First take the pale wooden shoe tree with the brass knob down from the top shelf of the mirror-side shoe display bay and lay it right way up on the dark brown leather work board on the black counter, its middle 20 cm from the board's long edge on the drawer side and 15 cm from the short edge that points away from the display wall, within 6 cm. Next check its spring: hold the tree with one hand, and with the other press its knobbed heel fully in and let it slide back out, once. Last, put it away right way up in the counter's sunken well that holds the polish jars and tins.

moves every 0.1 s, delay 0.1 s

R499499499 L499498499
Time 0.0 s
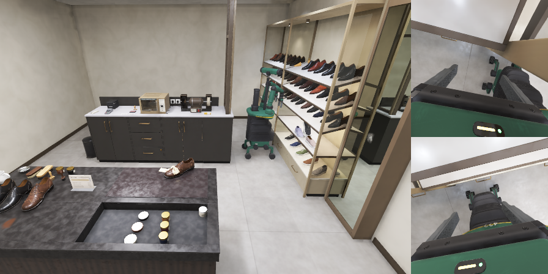C526 R839772999500600500498500400110e783679999 L848772999500600500498500400110e789680999

L498495498
L496490497500500499500
L493482495
L490475494500500498500
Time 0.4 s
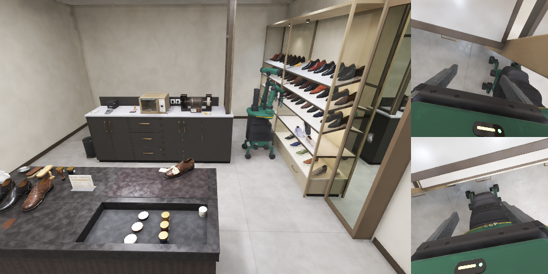C526 R840772999500600500498500400110e783679999 L847769999501600500498500400110e788680999

L489469492500500498500
L489465489500500498500
L492463488500500498500
L495462488500500497500
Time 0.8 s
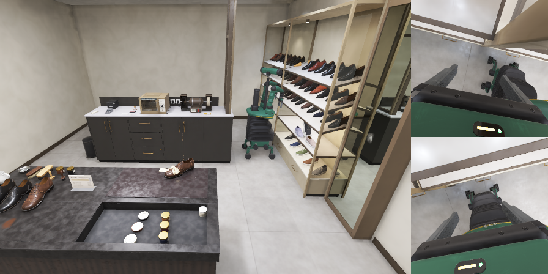C526 R839772999500600500498500400110e783679999 L843756999504600500498500400110e781679999

L498463486499500496500
L500463485499500495500
L502462484500500495500
L502462482500500494500
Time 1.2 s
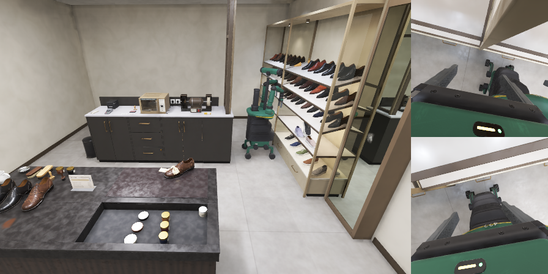C526 R839772999500600500498500400110e783679999 L843740999511599500499500400110e775679999

L503463481499500494500
L503463482499500494500
L504464482500500494500
L504464481500500494500
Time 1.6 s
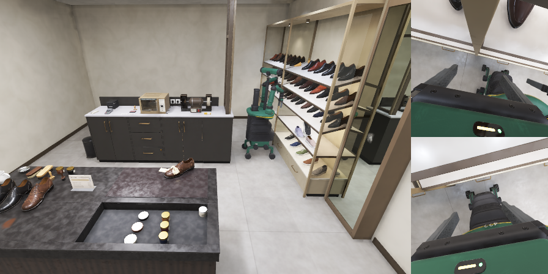C526 R839772999500600500498500400110e783679999 L845722999521598500499500400110e770679999

L503464479499500494500
L503464478499500493500
L503464478500500493500
L502464478500500492500
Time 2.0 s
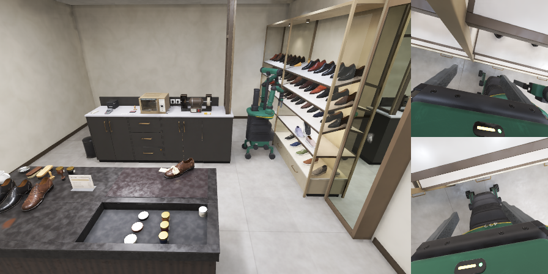C526 R839772999500600500498500400110e783679999 L847709999529596500499500400110e768680999

L503464477500500491500
L505465477499501491500
L506466477499501491500
L506468477500500491500
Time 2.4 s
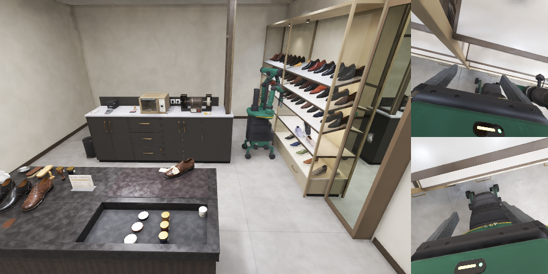C526 R839772999500600500498500400110e783679999 L849694999541591499499500400110e766680999

L505468476500500490500
L505468475499500490500
L505469476499500491500
L506472478500501492500
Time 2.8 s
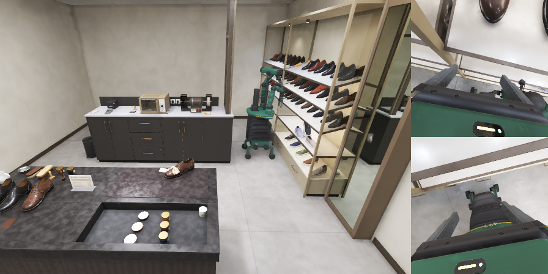C526 R839772999500600500498500400110e783679999 L852679999554584500499500400110e766680999

L505478482500501494500
L502484486499500496500
L500490491499500497500
hold
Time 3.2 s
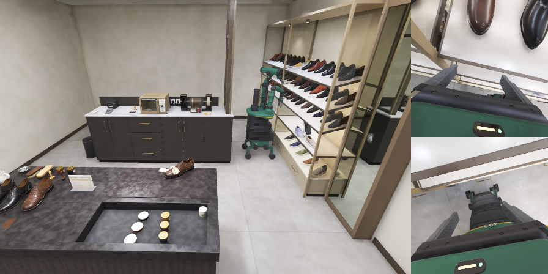C526 R839772999500600500498500400110e783679999 L853673999559580499499500400110e767680999

L499498499
hold
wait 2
L499498499
L498497499
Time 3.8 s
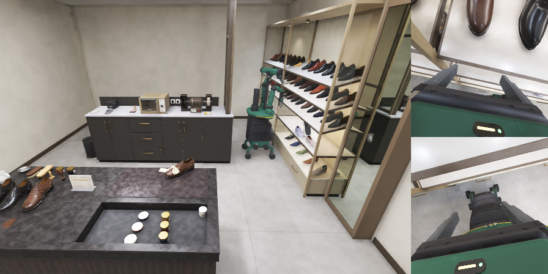C526 R839772999500600500498500400110e783679999 L853672999560580499499499400110e767680999

hold
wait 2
R499498500 L499498499
R499495500e500497500 L499495499e499497501
R499492499e500493500 L499492499e499493501
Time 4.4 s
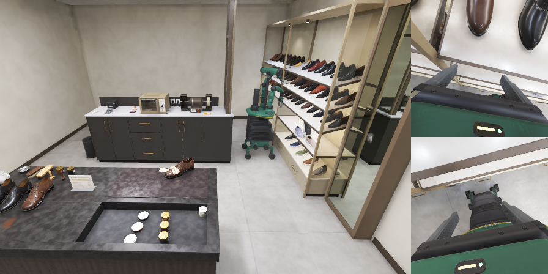C526 R839772999500600500498500400110e783679999 L853672999560580499499499400110e767680999

R499489499e500489500 L499489500e499489500
R499486499e500487500 L499486500e499487499
R499482500e500483500 L499482499e499484499
R499480500e500480500 L499479499e499481500
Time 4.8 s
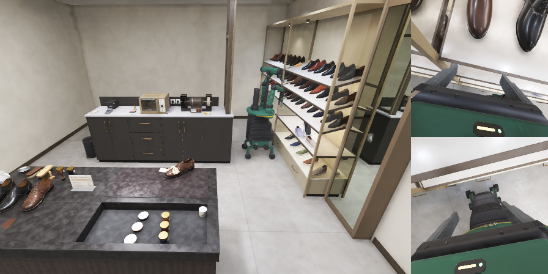C526 R839767999500600500498500400110e783675999 L853667999560580499499499400110e767676999

R499477500e500479500 L499477499e500479501
R499474499e499479500 L499474500e503478502
R500473499e498479499 L499472500e505478502
R500475499e499479500 L499475499e503478501
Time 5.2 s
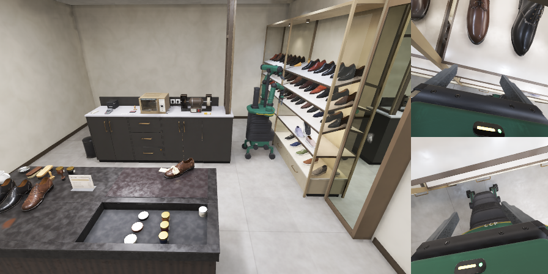C526 R839758999500600500499500400110e783666999 L853658999560580499499499400110e768667999

R499476500e500479500 L499477499e501479500
R499478500e500479500 L498477499e500479500
R499478500e500479500 L498478499e499479500
R499478499e500479500 L499478499e499479500
